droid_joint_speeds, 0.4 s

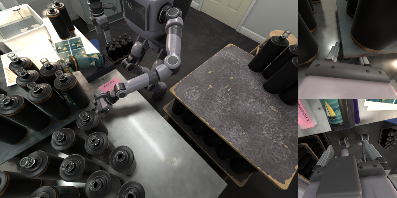R joints 118 0 -97 77 -61 89 -104, 401 47 189, 0 0 -100, 0 -100 0, 94. L joints 70 48 -81 67 70 -17 -168, 702 334 23, 85 -24 -47, -27 -96 0, 47. Torso joints 224. Camera 692 775 705, -35 -39 -85, -76 65 2

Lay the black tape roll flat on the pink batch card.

[0.00, 0.00, 0.00, 0.00, 0.00, 0.00, 0.00, 0.00, -0.04, 0.15, 0.05, 0.23, -0.21, -0.05, 0.21, 0.63, 0.000]
